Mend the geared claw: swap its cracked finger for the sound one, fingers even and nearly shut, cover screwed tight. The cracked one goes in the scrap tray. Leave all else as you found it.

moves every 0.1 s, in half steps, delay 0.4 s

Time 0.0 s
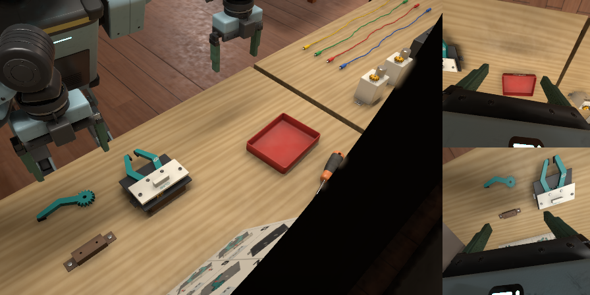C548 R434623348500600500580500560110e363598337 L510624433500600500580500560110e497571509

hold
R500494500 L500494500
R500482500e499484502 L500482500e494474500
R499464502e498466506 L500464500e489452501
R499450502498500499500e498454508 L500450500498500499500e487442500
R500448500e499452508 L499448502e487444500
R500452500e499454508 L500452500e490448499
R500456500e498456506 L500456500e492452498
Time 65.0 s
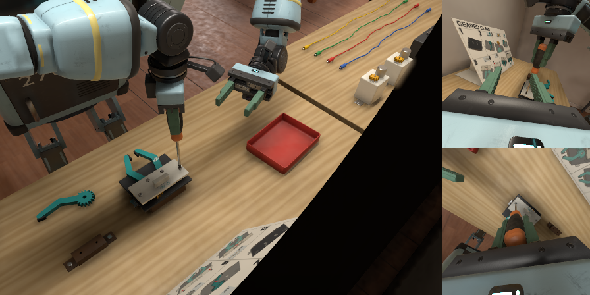C548 R478626376500600499521499402029e416558331 L507625390453500412412501547060e533561482

R502506501500392500500
R502506501500394500500
R500506500500394500500
R500506500500394500500
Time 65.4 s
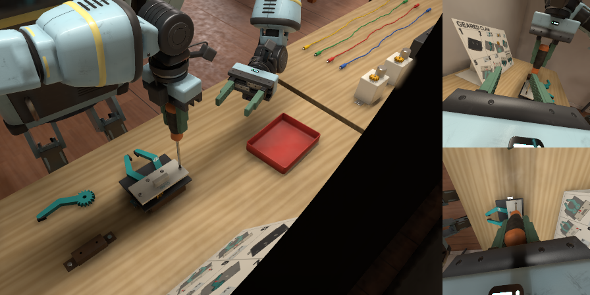C548 R478626376500600499578500437029e417562330 L507624390453500412412501547060e533561482

R500506500500392500500e501514496
R498506499500394500500
R498506499500394500500
R500506500499392502500
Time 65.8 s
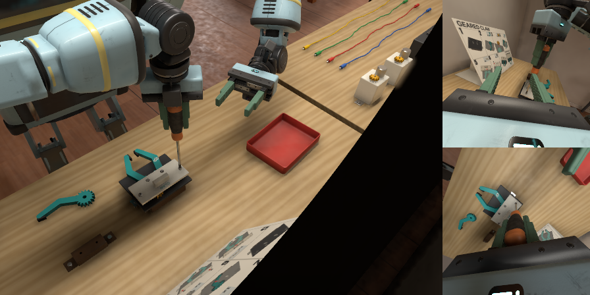C548 R478626376500600500598500520029e417567329 L507625390453500412412501547060e533561482

R501506498499394502500
R499506497500394500500
R499506497500396500500
R499506497500414500500e500506500
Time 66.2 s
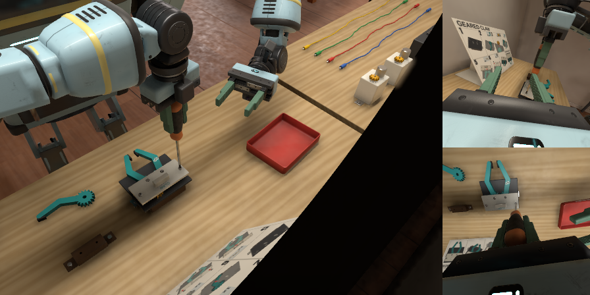C548 R478626376501600500555500584029e417570328 L507625390453501412412501547060e533561482

R500508500497438501500
R500508500497466501500
hold
R499508497500498500500
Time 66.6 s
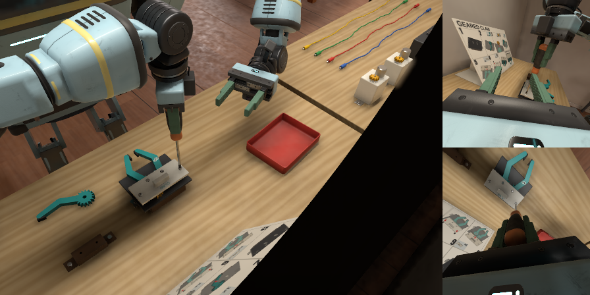C548 R477626376500600501489499599029e418573327 L507625390453500412412501547060e533561482

hold
R501506498
R501502498
R501498498
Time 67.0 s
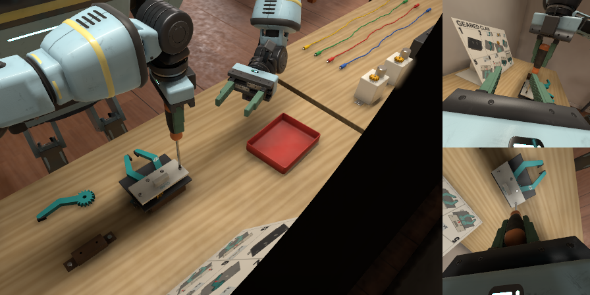C548 R477626376500600500453500588029e418573327 L507625390453500412412501547060e534561482

R499492497
R499488497
R501490498
hold
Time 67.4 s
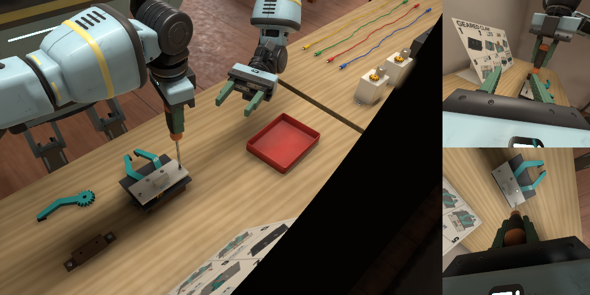C548 R477626376500600501453499588029e418573327 L507625390453500412412501547060e534561482

hold
hold
R500498500500522500500
R500498500500548500500
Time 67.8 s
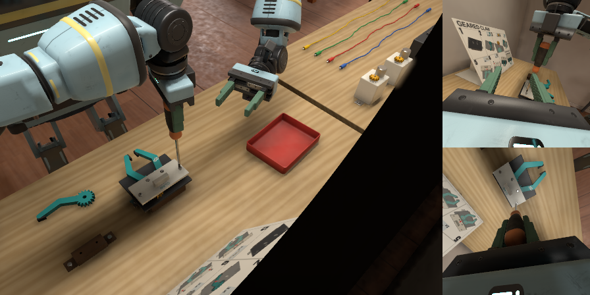C548 R477624376500600500453500588029e417572327 L507625390453500412412501547060e534561482

R500500500500574500500
R502500501500594500500
R502500501500602500500
R502500501500604500500
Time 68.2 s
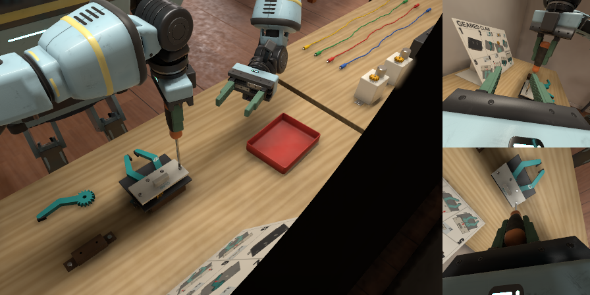C548 R477624376500600500458500591029e418572327 L507625390453501412412501547060e534561482

R502500501500606500500e497484501
R497500501501606498500
R498500499501604498500
R500498500500606500500
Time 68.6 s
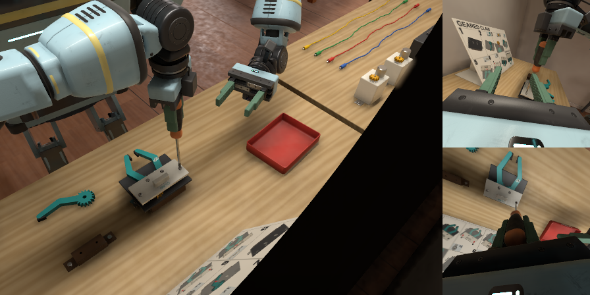C548 R478624376500600500530500595029e418571328 L507625390453500412412501547060e534561482

R500500500500606500500
R503500499500606500500
R501500498500606500500e497478503
R498500499500604500500
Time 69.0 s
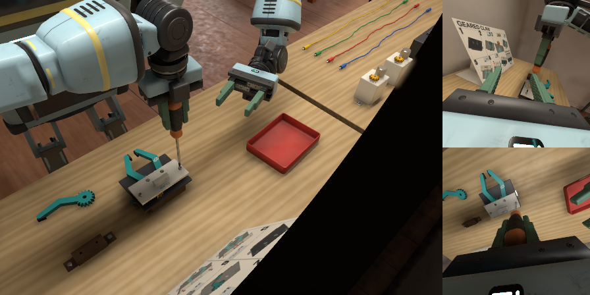C548 R478624376501600500589499546029e417568328 L507625390453500412412501547060e533561482

R496498499501604498500
R498502499500606500500
R501498498500606500500
R500498500500606500500e498476508
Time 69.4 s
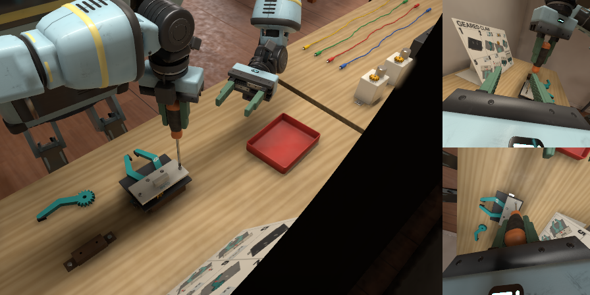C548 R478624376500600499595500469029e417564329 L507624390452500412412501548060e533561482

R501498498500606500500
R500498500500606500500
R498500499500606500500
R500500500500606500500e496470513
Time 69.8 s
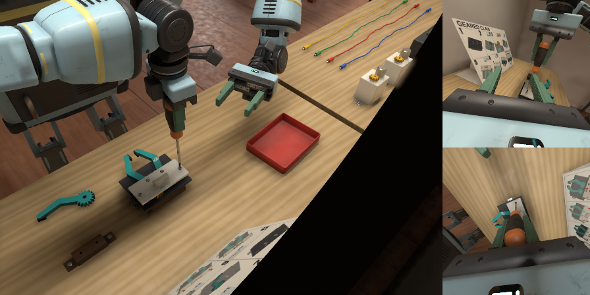C548 R478624376500600499555499416029e416561330 L507625390453500412412501547060e534561482

R498500499500606500500
R499498504498602499500
R499498504498584499500
R499502502500560500500
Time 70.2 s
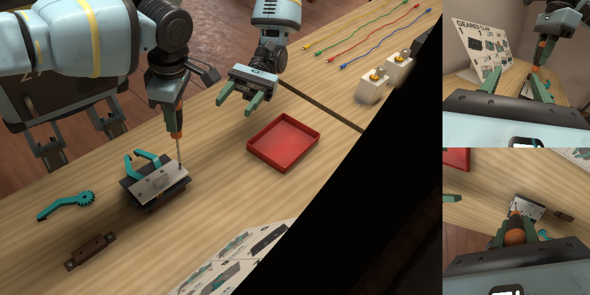C548 R478624375500600500469500405029e416556331 L507625390453501412412501547060e534561482

R500500500500532500500
hold
R500498500500502500500
hold
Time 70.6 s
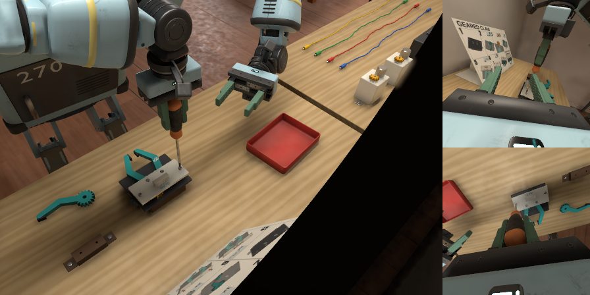C548 R477624376500600499417499445029e415550334 L507625390453500412412501547060e533561482

hold
R500502500
R498502499
R498504499
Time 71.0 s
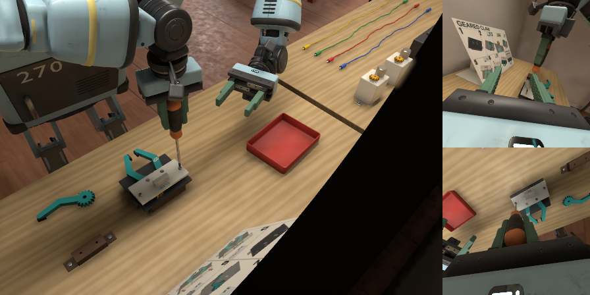C548 R477624376500600499412499453029e415549335 L507625390453500412412501547060e533561482

R498504499
R498506499
R500506500
R501506498
R501506496500496500500
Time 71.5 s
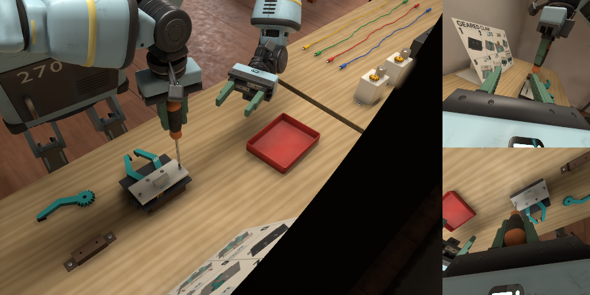C548 R477624375500600499412499453029e415549335 L507625390453500412412501547060e533561482

R500506494500478500500
R499504496498456499500
R503504497497428501500
R503504499496404501500
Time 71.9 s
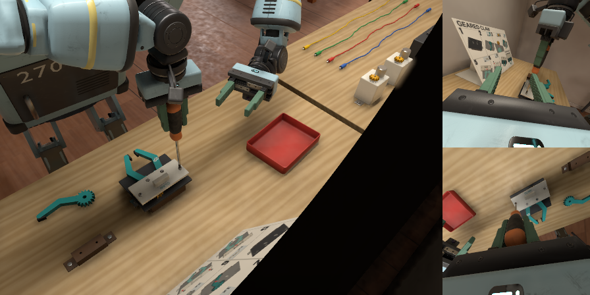C548 R477625376500600500412500453029e415550334 L507625390453500412412501547060e533561482

R501504496498394499500
R501504498498394499500
R503504499498394499500
R503502499498392499500e504518495
